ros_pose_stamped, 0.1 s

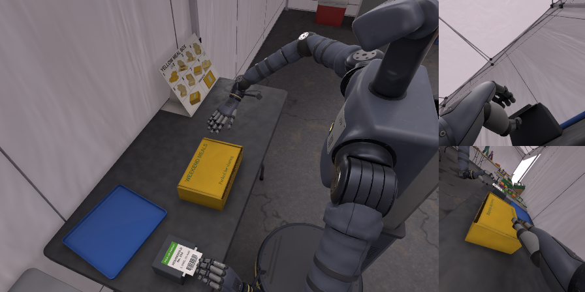R 532 -264 863, 7 25 -97, 28 92 26, 30, tips 56 104 74, 27 144 97, 5 153 102, -17 145 97, -40 123 85. L 402 341 836, 100 -4 -9, -9 1 -100, 34, tips 15 -23 124, 21 -71 125, 4 -71 125, -13 -72 122, -28 -74 109. Base. Camera 218 621 1759, 25 -63 -73, -94 -34 -3
right_pose: {position: {x: 0.5318, y: -0.2642, z: 0.8626}, orientation: {x: 0.146, y: 0.981, z: 0.130, w: 0.019}}
right_gripper: {position: 0.0298}
right_thumb: {thumb_x: 0.0555, thumb_y: 0.1038, thumb_z: 0.0741}
right_index: {index_x: 0.0265, index_y: 0.1437, index_z: 0.0968}
right_middle: {middle_x: 0.0048, middle_y: 0.1534, middle_z: 0.1023}
right_ring: {ring_x: -0.0173, ring_y: 0.1446, ring_z: 0.0970}
right_little: {little_x: -0.0400, little_y: 0.1231, little_z: 0.0854}
left_pose: {position: {x: 0.4020, y: 0.3407, z: 0.8365}, orientation: {x: -0.511, y: 0.532, z: -0.486, w: 0.468}}
left_gripper: {position: 0.0337}
left_thumb: {thumb_x: 0.0151, thumb_y: -0.0226, thumb_z: 0.1244}
left_index: {index_x: 0.0205, index_y: -0.0711, index_z: 0.1252}
left_middle: {middle_x: 0.0041, middle_y: -0.0714, middle_z: 0.1253}
left_ring: {ring_x: -0.0126, ring_y: -0.0719, ring_z: 0.1216}
left_little: {little_x: -0.0277, little_y: -0.0743, little_z: 0.1091}
base: {forward: 0.0000, left: 0.0000, turn_left: 0.000}

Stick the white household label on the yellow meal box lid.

right_pose: {position: {x: 0.5317, y: -0.2642, z: 0.8626}, orientation: {x: 0.146, y: 0.981, z: 0.130, w: 0.019}}
right_thumb: {thumb_x: 0.0563, thumb_y: 0.1034, thumb_z: 0.0740}
right_index: {index_x: 0.0265, index_y: 0.1438, index_z: 0.0964}
right_little: {little_x: -0.0400, little_y: 0.1231, little_z: 0.0855}
left_pose: {position: {x: 0.4142, y: 0.3399, z: 0.8364}, orientation: {x: -0.512, y: 0.534, z: -0.485, w: 0.467}}
left_gripper: {position: 0.0331}
left_thumb: {thumb_x: 0.0151, thumb_y: -0.0228, thumb_z: 0.1244}
left_index: {index_x: 0.0206, index_y: -0.0708, index_z: 0.1252}
left_middle: {middle_x: 0.0041, middle_y: -0.0722, middle_z: 0.1254}
left_ring: {ring_x: -0.0127, ring_y: -0.0725, ring_z: 0.1216}
left_little: {little_x: -0.0278, little_y: -0.0749, little_z: 0.1091}
base: {forward: -0.0001, left: 0.0000, turn_left: 0.000}
